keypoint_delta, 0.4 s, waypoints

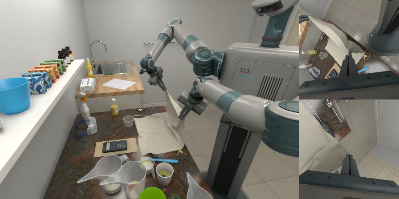R 106 458 1048, 46 81 36, 42 -56 72, 2. L 173 478 708, -19 88 43, 79 40 -47, 3. Camera 1508, 0 46 89, 100 0 0

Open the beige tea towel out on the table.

R432598514419534430429550442 L422611488441488485451487481
